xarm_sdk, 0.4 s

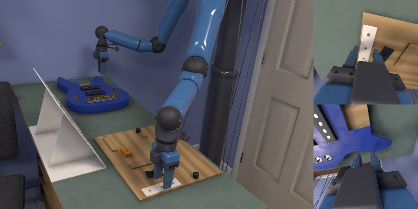R 521 -273 109, 0 0 -100, 30 -95 0, 29. L 351 674 41, 0 0 -100, 33 -94 0, 47. Base. Camera 569 1451 652, -21 -90 -40, -98 19 7
right.set_servo_cartesian([521.1, -272.9, 109.0, -180.0, -0.2, 17.3])
right.set_gripper_position(266)
left.set_servo_cartesian([351.3, 674.5, 40.6, -179.8, -0.1, 19.4])
left.set_gripper_position(421)
base.move(0.0, 0.0, 0.0)

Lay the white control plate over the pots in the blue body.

right.set_servo_cartesian([521.1, -273.0, 109.0, -180.0, -0.2, 17.3])
left.set_servo_cartesian([351.2, 674.0, 21.2, -179.8, -0.1, 19.4])
base.move(0.1, -0.1, 0.0)
